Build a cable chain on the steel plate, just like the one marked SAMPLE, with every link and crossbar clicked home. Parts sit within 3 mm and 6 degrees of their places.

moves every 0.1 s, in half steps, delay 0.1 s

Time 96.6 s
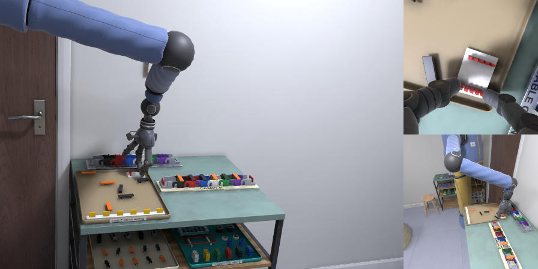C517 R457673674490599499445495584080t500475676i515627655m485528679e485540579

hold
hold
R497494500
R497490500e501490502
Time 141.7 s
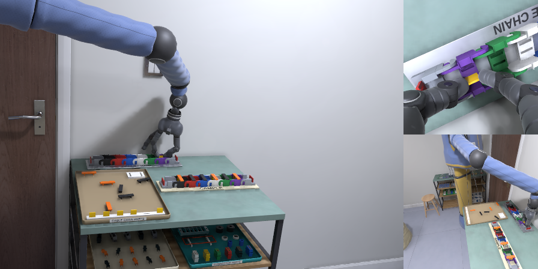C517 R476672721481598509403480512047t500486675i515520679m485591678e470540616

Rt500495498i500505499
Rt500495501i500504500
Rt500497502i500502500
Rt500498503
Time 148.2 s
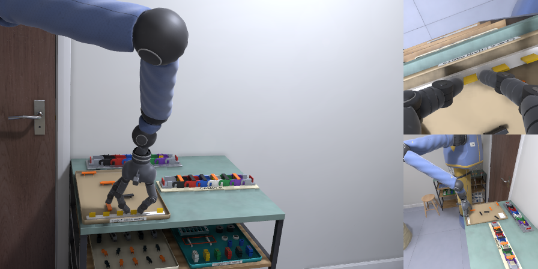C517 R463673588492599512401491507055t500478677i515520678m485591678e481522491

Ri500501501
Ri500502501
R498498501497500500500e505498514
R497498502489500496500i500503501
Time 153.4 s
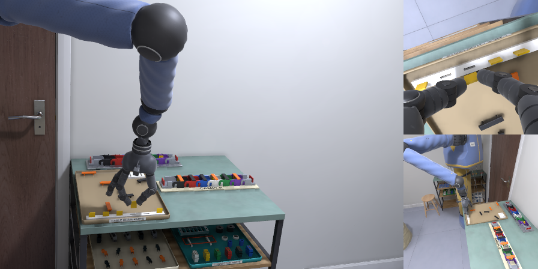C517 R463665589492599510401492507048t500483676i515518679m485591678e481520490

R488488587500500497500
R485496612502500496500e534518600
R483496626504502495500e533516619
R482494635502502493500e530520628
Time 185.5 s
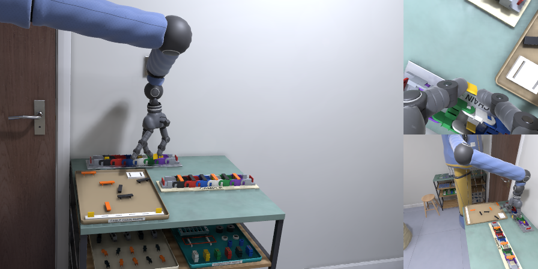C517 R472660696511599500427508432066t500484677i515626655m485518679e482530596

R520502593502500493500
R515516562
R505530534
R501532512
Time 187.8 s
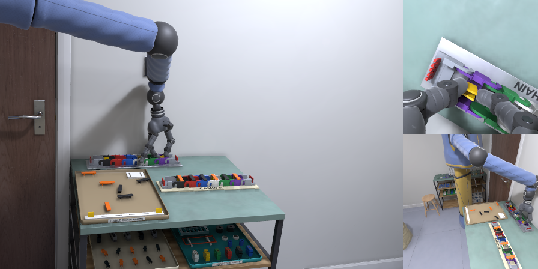C517 R477670715518598503428516433066t500484677i515626655m485518679e471536616

R497498502
R498498497
R496498498
R495498504
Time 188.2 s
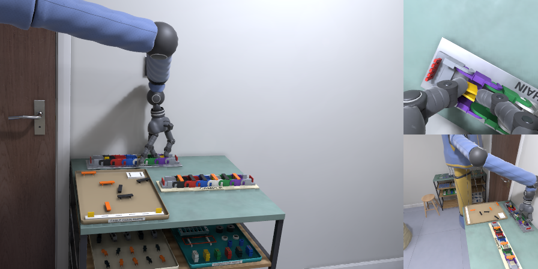C517 R477670715518598504428516433066t500484677i515626655m485518679e471536616

R494498502
R496498498
hold
R498496497
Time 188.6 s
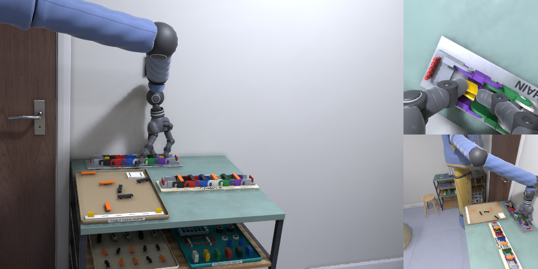C517 R476671716518598504428516433066t500484677i515626655m485519679e471536616

hold
hold
R492500496499502498500
R489502496500504500500
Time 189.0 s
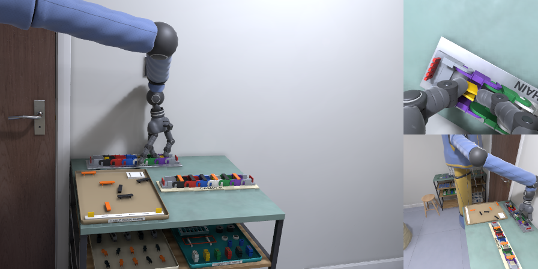C517 R476671715518598504428516433066t500484677i515626655m485519679e471536616

R492502496497502510500t500500499m500495498
R503502498495500519500t500499499m500492497
R507504500494500525500m500490496
R508502501497500525500t500503499
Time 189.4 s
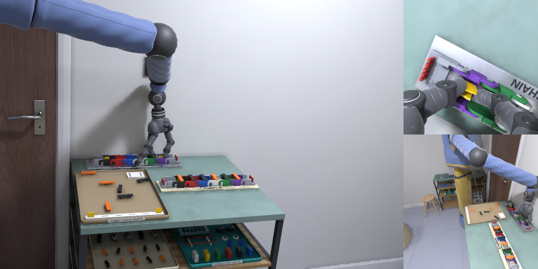C517 R475671715512599501426510434067t500482677i515626655m485518679e470537617

R506500501499500516500t500507499m500491497
R502496499t500509498m500492498
hold
hold
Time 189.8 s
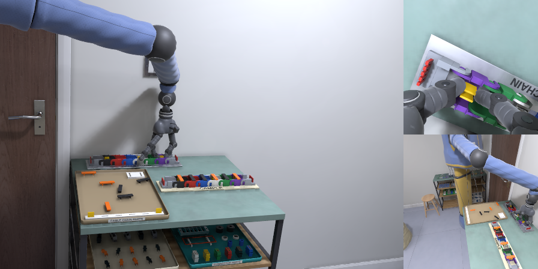C517 R477672715500600500425500434067t500482677i515626655m485516678e470539617

hold
hold
R498498497
hold
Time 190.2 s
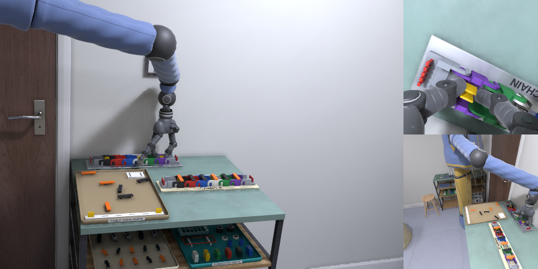C517 R477672715500600500425500434067t500482677i515626655m485517679e470539617

hold
hold
Rt500494499m500504500
Rt500495498m500505500
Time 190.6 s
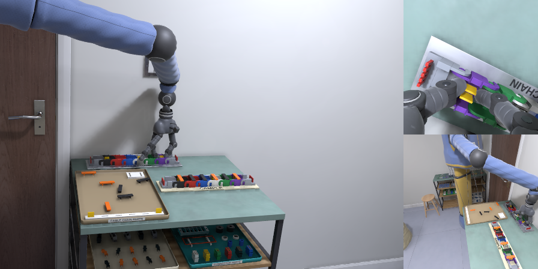C517 R477672715500600500425500434067t500482677i515626655m485517679e470539617

Rt500495498m500505500
Rt500496500m500505500
Rt500498501m500504501
Rm500503502
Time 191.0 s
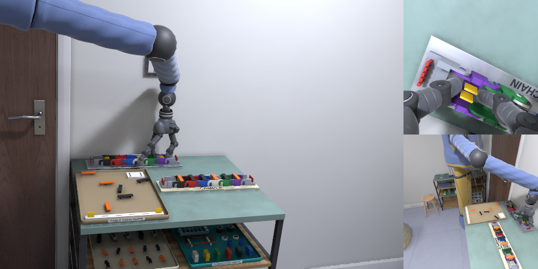C517 R477672715500600500425500434075t500476676i515626655m485520678e470539617

Rt500501501m500499501
Rm500497501
Rm500496500
Rm500495500
hold
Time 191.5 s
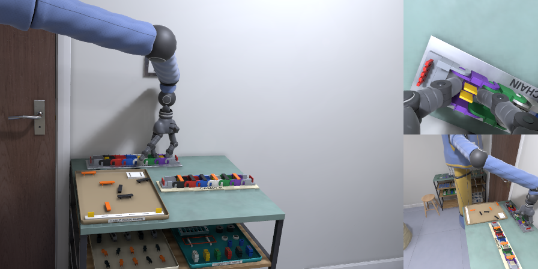C517 R477672715500600500425500434073t500476677i515626655m485518679e470539617

Rm500500499
Rm500503499
Rm500504499
Rm500504500
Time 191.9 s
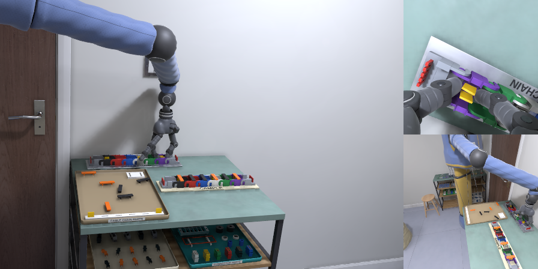C517 R477672715500600500425500434073t500476677i515626655m485517678e470539617

R496496501
Rm500503501
R497496500m500501501
Rt500501500
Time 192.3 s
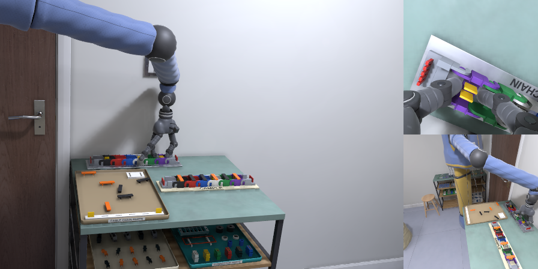C517 R477672715500600500425500434075t500476677i515626655m485521678e470539617

Rm500499499
hold
R497494500
R497488500
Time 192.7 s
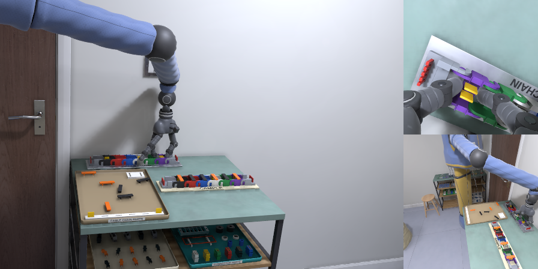C517 R477672715500600500425500434073t500477677i515626655m485520678e470539617

R497482500
R497480500t500501500
R496476498m500501500
R496470495
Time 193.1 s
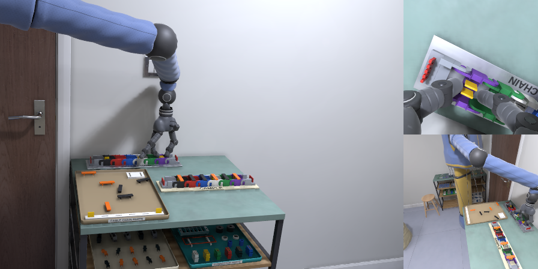C517 R477669715501600500425500434073t500478677i515626655m485520678e470538616

R493468485
R487472467
R482480441
R473490415500500503500
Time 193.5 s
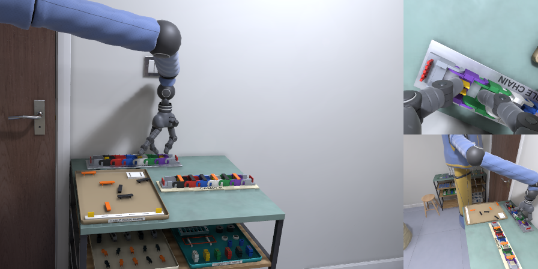C517 R475664710501600500425501434073t500478677i515626655m485521678e474534612

R465496391e542496410
R457498374e542496397
R454498367500500503500e539500390
R454500364e533502389
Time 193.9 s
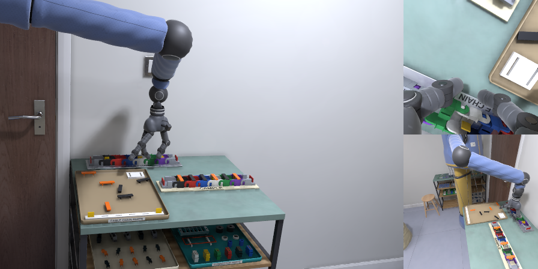C517 R468663687500600500425501434073t500478677i515626655m485521678e483533593

R455502366e527502391
R455500368498502504500e523498392
R456498370e519496393
R459496370e515496391
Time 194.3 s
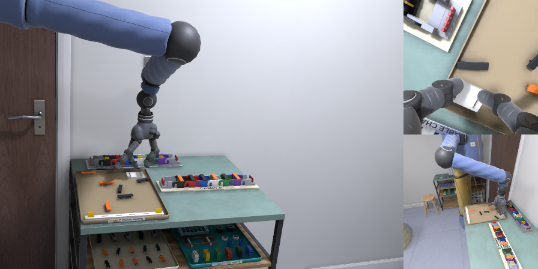C517 R459663660499600501424500434073t500478677i515626655m485521678e489532569

R460498369500500503500e511492389
R459498368
R458498369498500504500
R456498370498500504500
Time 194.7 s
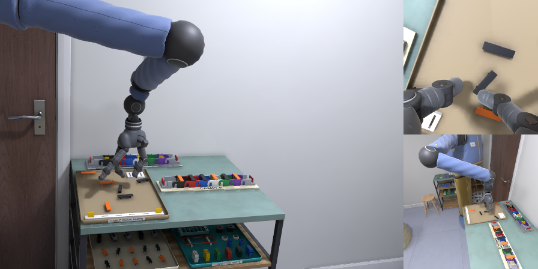C517 R451663632498600501424500434073t500478677i515626655m485521678e491530545

R456498370
R456498370e487486387
R454498371500500503500e481482386
R453498372e475482385
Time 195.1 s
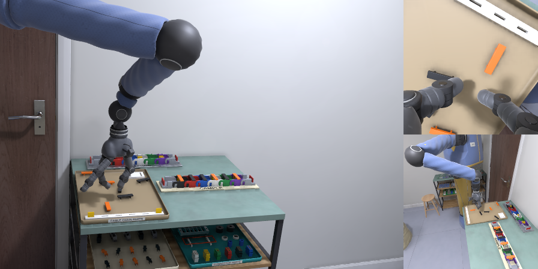C517 R442663605497600501424499434073t500478677i515626655m485521678e489529522

R456498380e473480389
R462498391500500503500
R470502412
R478512439
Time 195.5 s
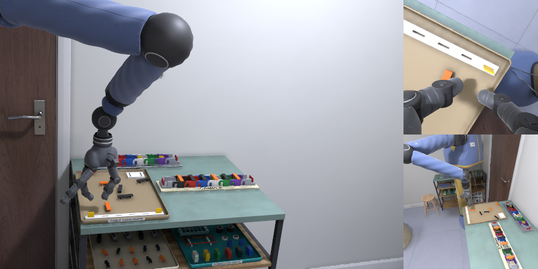C517 R434663581496600501424498435073t500478677i515626655m485521678e484525500

R485520464
R492524483
R498516497
R497506500
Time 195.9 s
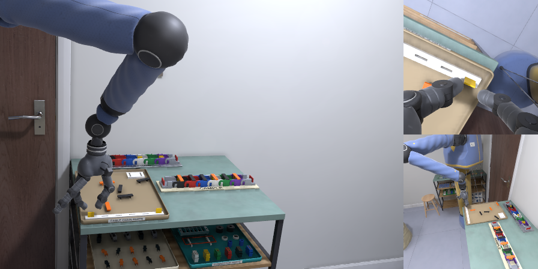C517 R432668574496600501424497435073t500478677i515626655m485521678e482524493

hold
hold
hold
R497498502494502499500
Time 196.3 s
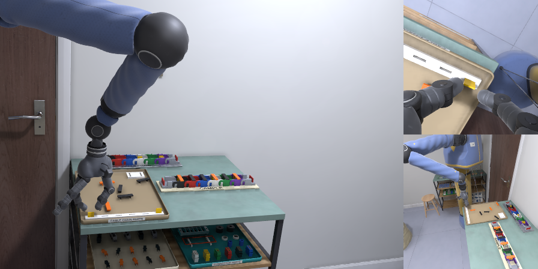C517 R431668574495600501424497435073t500478677i515626655m485521678e482525493

R498500504489502496500
R498508507484500495500
R496516505482500493500
R496520505486500495500
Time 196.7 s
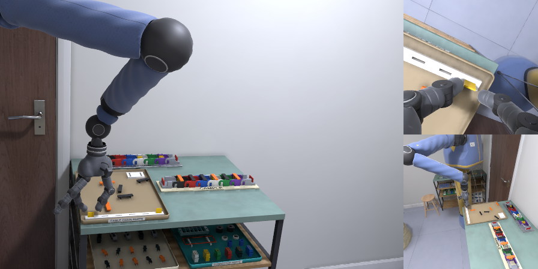C517 R432670575498600493424494435073t500478677i515626655m485521678e484528501

R496518501
R497510500
R496502498499500498500
hold
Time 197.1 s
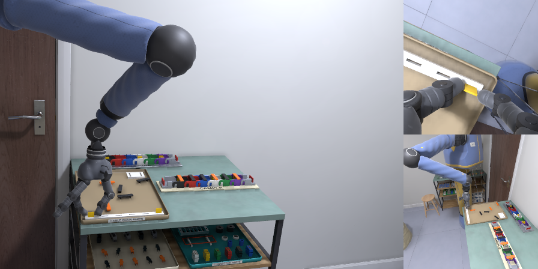C517 R432673575499599489424492436073t500478677i515626655m485521678e486531509

Rt500499499
hold
hold
hold
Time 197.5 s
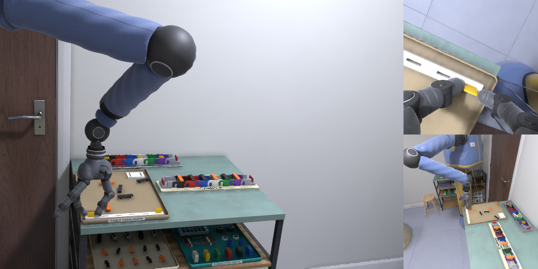C517 R431673575499599488424492436073t500478676i515626655m485521678e486532510

Rt500506500m500495500
Rt500506501
Rm500495500
Rt500505500m500494500
Rt500507499
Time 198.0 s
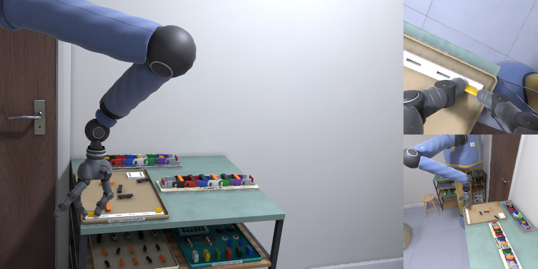C517 R431673575499599488424492436068t500482677i515626655m485518679e486532510

Rt500508499m500493499
Rt500509498m500491497
Rt500508497m500490497
Rt500506496
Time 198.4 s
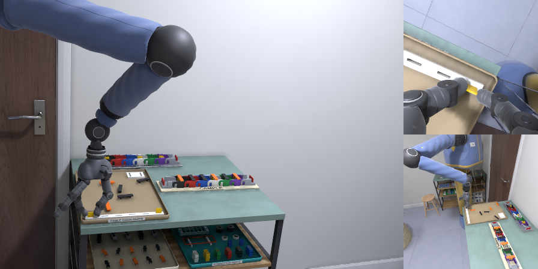C517 R432673575499599488424492436066t500484678i515626655m485519680e486532510

hold
hold
hold
hold
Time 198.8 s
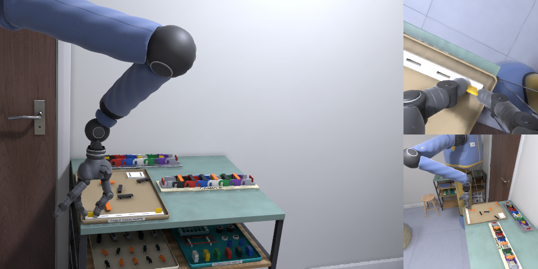C517 R431673575499599488424492436066t500484676i515626655m485519680e486532510

hold
hold
hold
R498500501
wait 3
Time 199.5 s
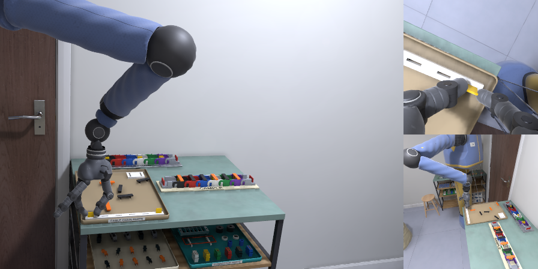C517 R432674575499599488424492436066t500485676i515626655m485519680e486532510

R497494500
R497490500
R498484501
R498478504
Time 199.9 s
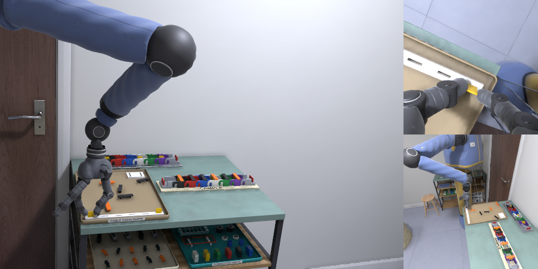C517 R432673575499599488424492436066t500485676i515626655m485519680e486532510

R495472504
R495464504e500482493
R498456511e502478496
R499452526
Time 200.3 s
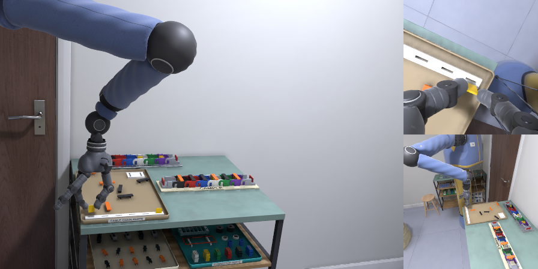C517 R432666576499599489424492436066t500485676i515626655m485519680e486529509

R507466555500500497500
R513484586502500496500
R516496616502498496500
R518498635504498495500e516514613
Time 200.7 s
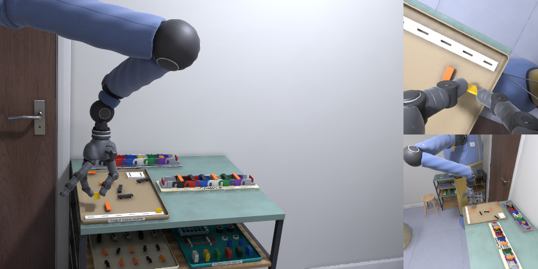C517 R434661590501599490424494436066t500485676i515626655m485519680e489529517

R518494642506498495500e510506616
R518492639506498495500
R519494637505498494500
R519498637505498494500
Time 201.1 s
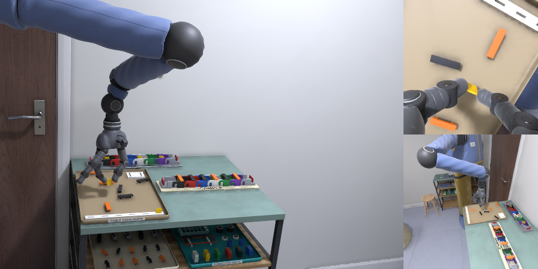C517 R439661619504600493425498434066t500485676i515626655m485519680e491531542

R518500639506496495500e492506604
R520500641506496495500e486506607
R520500641506498495500e482506605
R520502641506498495500e480506599
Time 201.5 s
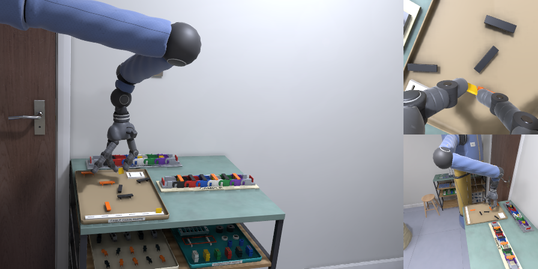C517 R443661649507600496426502433066t500485676i515626655m485519680e489533566

R521498643506498495500
R519494644508498494500
R520494641508498494500
R520496635507498492500e463504596
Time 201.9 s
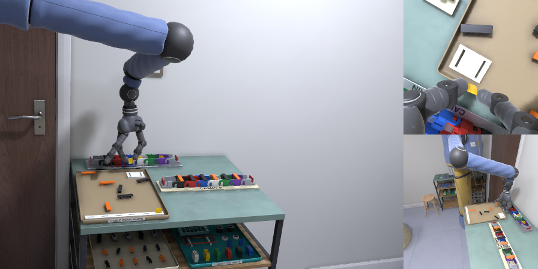C517 R448662679510600499427507432066t500485676i515626655m485519680e484534588

R519498621505498494500e463504586
R514502600506498495500e466506571
R511516567
R505526539
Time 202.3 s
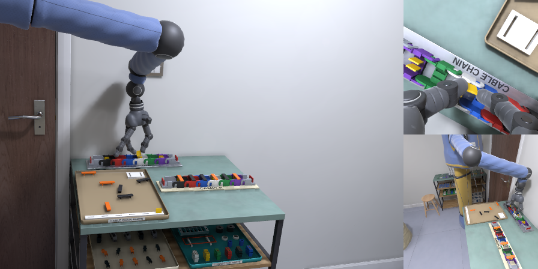C517 R452662704512599502428510431066t500485676i515626655m485519680e476534607

R504530515503498498500
R500524503
R500512497
hold
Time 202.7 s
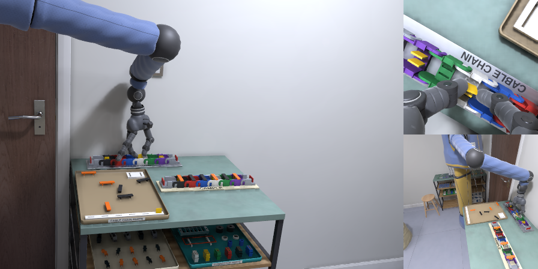C517 R453668707513599503429512431066t500485676i515626655m485519680e473538611

R499498498
hold
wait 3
R498496497
hold
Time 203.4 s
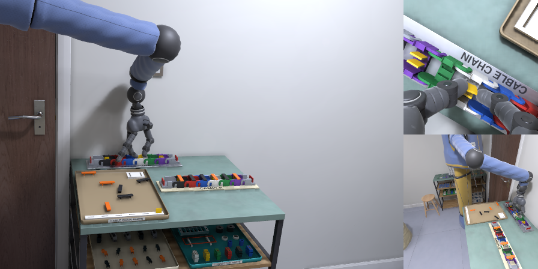C517 R453669707513599504429512431066t500485676i515626655m485519680e474538611

hold
hold
R500500503497506502500
R501502504496508505500
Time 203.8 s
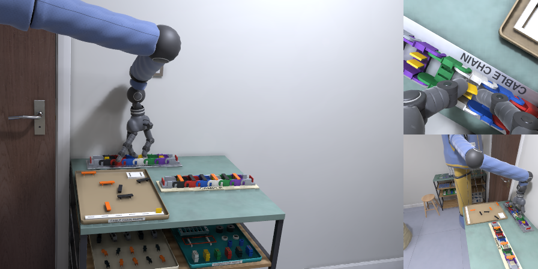C517 R454669707513599504428512431066t500485676i515626655m485519680e474538610

R500504507495506504500
R498502507
R496498501
R498496494
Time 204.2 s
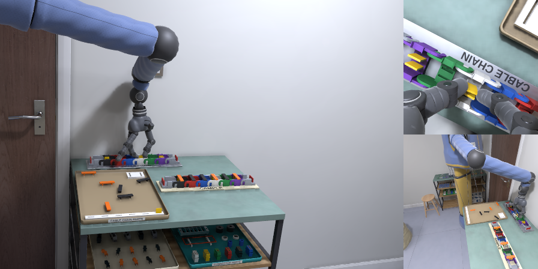C517 R454670708511599500426508434065t500485676i515626655m485519680e472539613

R498498497
R495498504
R497498502
R498498497
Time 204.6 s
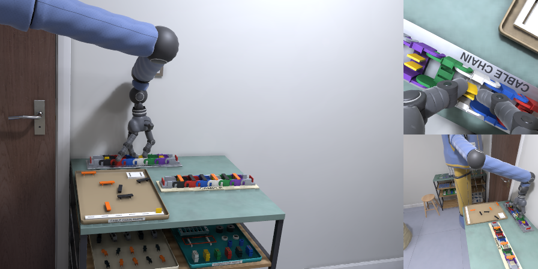C517 R454670708511599501426508434065t500485676i515626655m485519680e472539613

R498500497
R497500502
R497498502
R498496497
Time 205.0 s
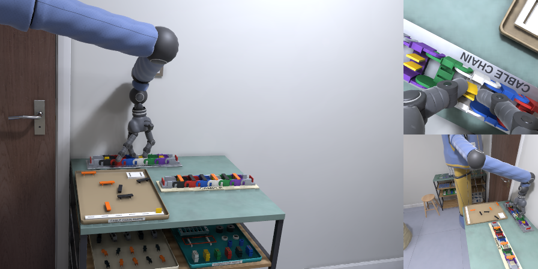C517 R454670708511599501426508434065t500485676i515626655m485519680e472540613

hold
hold
hold
R493500498
R490502497501500502500
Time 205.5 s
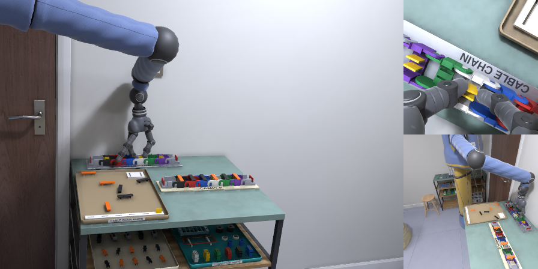C517 R454670708511599501426508434065t500485676i515626655m485519680e472540613

R494502499498500511500
R503502500495500519500
R507504500494500525500
R508504501497500525500
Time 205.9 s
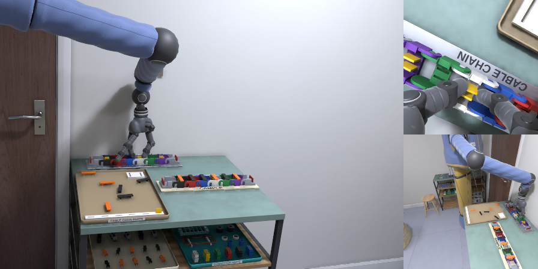C517 R453671707504600499425502434066t500485676i515626655m485519680e472541612

R503500500501500517500
R499498498
hold
hold
